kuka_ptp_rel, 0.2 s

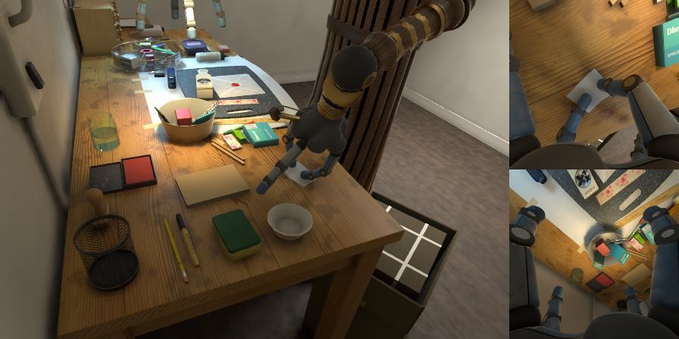R joints 18 45 -81 92 44 -97 -22, 583 73 277, 0 0 -100, 0 100 0, 195, tips 0 -110 179, 109 0 179, 0 109 179, -109 0 179. L joints -52 -28 62 86 43 -71 95, 393 460 22, 12 -26 -96, 40 -87 29, 20, tips 0 20 179, 145 0 159, 0 -20 178, -145 0 158. Torso joints 624. Camera 754 1012 489, -32 -74 -60, -93 36 5

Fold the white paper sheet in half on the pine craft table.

R: PTP_REL {A1 -0.08, A2 0.02, A3 0.02, A4 -0.06, A5 0.01, A6 0.00, A7 0.02}
L: PTP_REL {A1 -0.75, A2 0.38, A3 -2.21, A4 1.75, A5 -7.56, A6 -0.98, A7 5.90}
L: GRIP(21.3)
L: SET_ring({ring_x 1.2, ring_y 0.0, ring_z 0.5})
